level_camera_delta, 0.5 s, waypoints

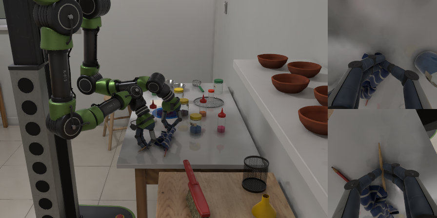R -85 712 1351, 0 100 0, -80 0 60, 2, tips 0 -10 144, 12 9 145, -12 9 145. L 29 694 1506, 0 100 0, 100 0 7, 0, tips 0 4 141, 12 -2 143, -12 -8 144. Base. Camera 728, 0 37 93, 100 1 0

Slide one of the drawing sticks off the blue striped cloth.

R500503500500500500498t500510496i500492497m500491496 L507499514500498500500t500488493i500507497m500514494 B500500500
